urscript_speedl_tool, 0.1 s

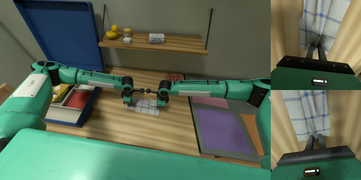R 164 633 350, 0 100 0, 16 0 99, 17. L -45 634 378, 1 100 0, -15 0 -99, 17. Base. Head 9 52. Camera 648, 0 79 62, 100 0 0

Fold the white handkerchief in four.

speedl(in_tool([0.005, 0.010, 0.000, 0.00, 0.00, 0.00]), a=5) # right
rq_move(205) # right
speedl(in_tool([0.001, -0.009, 0.000, 0.00, 0.00, 0.00]), a=5) # left
rq_move(204) # left
set_base([0.000, 0.000, 0.00])
set_head([0.00, 0.00])
